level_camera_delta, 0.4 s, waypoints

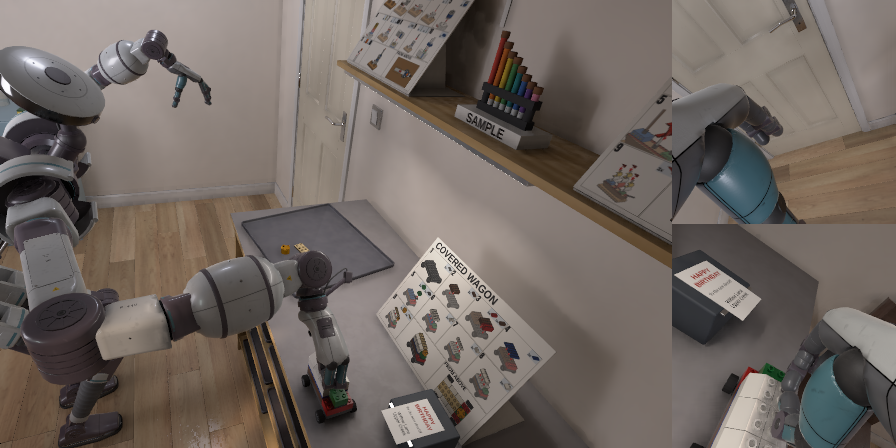R 70 770 575, 3 100 -4, 36 -5 -93, 0, tips 24 49 131, 28 69 133, 9 54 88. L -551 537 1706, 0 100 0, -78 0 -62, 119, tips 21 14 152, 30 -130 154, 6 -130 154. Camera 866, 6 53 84, 99 -11 0

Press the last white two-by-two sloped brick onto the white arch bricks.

R500516498499500501501t500499502i500500502m500500499 L503500499500500500500
